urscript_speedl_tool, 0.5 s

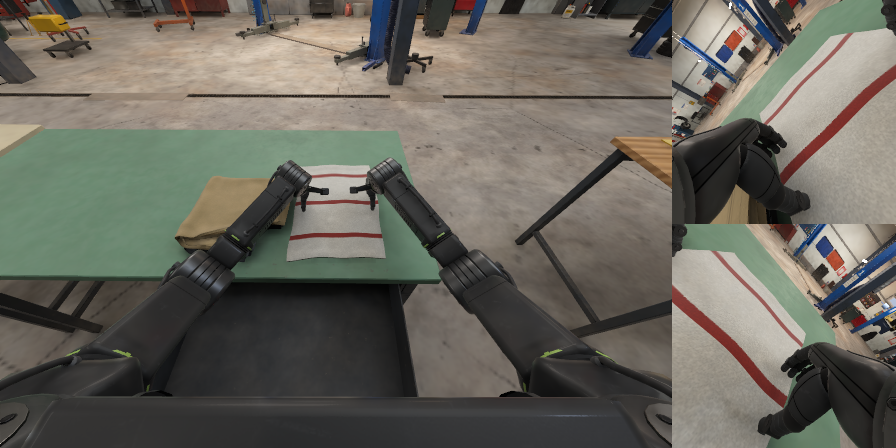R 117 535 528, 7 100 0, -3 0 100, 61, tips 12 2 105, 18 76 105, 4 76 105, -11 76 102, -23 78 90. L -105 534 521, -7 100 1, 3 1 -100, 61, tips 13 -2 104, 17 -76 105, 3 -76 105, -11 -77 102, -23 -78 91. Base. Head 0 52. Camera 1384, 0 79 62, 100 0 0

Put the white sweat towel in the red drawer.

speedl(in_tool([0.001, 0.000, 0.008, 0.00, 0.00, 0.00]), a=5) # right
rq_move(61) # right
set_thumb([0.000, 0.000, 0.000]) # right
set_index([0.000, 0.000, 0.000]) # right
set_middle([0.000, 0.000, 0.000]) # right
set_ring([0.000, 0.000, 0.000]) # right
set_little([0.000, 0.000, 0.000]) # right
speedl(in_tool([-0.001, 0.000, 0.009, -0.01, 0.00, 0.00]), a=5) # left
rq_move(60) # left
set_thumb([0.000, 0.000, 0.000]) # left
set_index([0.000, 0.000, 0.000]) # left
set_middle([0.000, 0.000, 0.000]) # left
set_ring([0.000, 0.000, 0.000]) # left
set_little([0.000, 0.000, 0.000]) # left
set_base([0.000, 0.000, 0.000])
set_head([0.00, 0.00])
